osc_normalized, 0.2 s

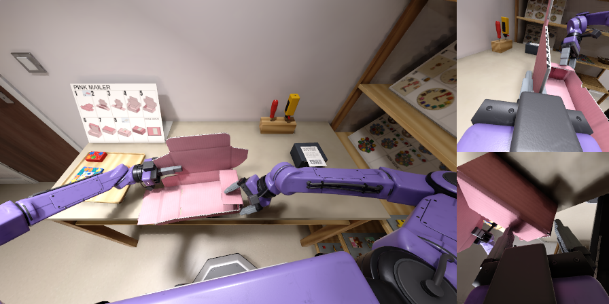R 338 -79 82, 10 66 -74, -71 -48 -52, 86. L 490 119 127, 5 -100 -3, -100 -5 -3, 7. Base. Camera 125 -14 619, 63 -11 -77, -17 -99 0

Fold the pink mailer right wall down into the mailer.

[0.002, 0.020, -0.010, 0.021, 0.007, -0.004, -0.75, 0.000, 0.000, 0.000, 0.000, 0.000, 0.000, 0.99, 0.000, 0.000, 0.000]
